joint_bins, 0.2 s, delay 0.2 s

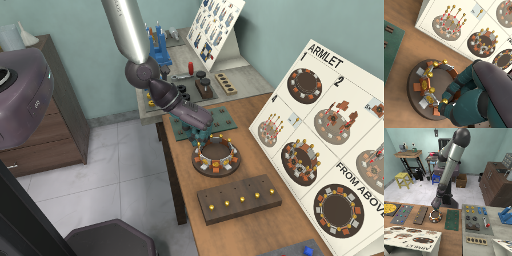R joints -32 60 -25 123 13 -27 26, 465 -1 58, -3 -10 -99, 95 -31 0, 0, tips 15 37 124, 16 57 125, 7 45 63, -10 43 56, -22 42 51. Torso joints 808. Base. Camera 357 -486 525, 15 75 -64, 97 -24 -7

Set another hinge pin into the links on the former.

128 128 128 128 128 128 128 22 128 123 128 128 132 128 128 127 129 128 127 129 128 127 129 128 128 128 128
